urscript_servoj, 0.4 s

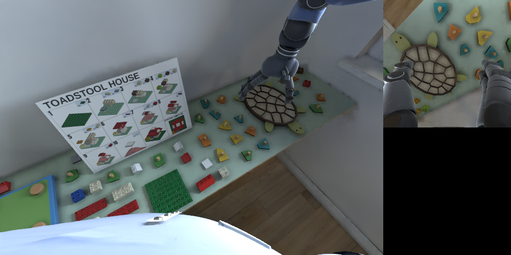R joints 122 34 -122 119 -66 17 78, 666 -162 135, -1 1 -100, -5 100 1, 152, tips 0 -92 177, 15 90 178, -15 90 178. Torso joints 606. Base. Camera 127 11 611, 56 13 -82, 22 -97 0
servoj([2.1247, 0.5985, -2.1354, 2.0763, -1.1517, 0.2898, 1.3579])
rq_move(0)
set_thumb([0.000, -0.092, 0.177])
set_index([0.015, 0.090, 0.178])
set_middle([-0.015, 0.090, 0.178])
set_torso([0.606])
set_base([0.000, 0.000, 0.0000])

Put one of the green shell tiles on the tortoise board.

servoj([2.0968, 0.6263, -2.1913, 1.9565, -1.1460, 0.2750, 1.1409])
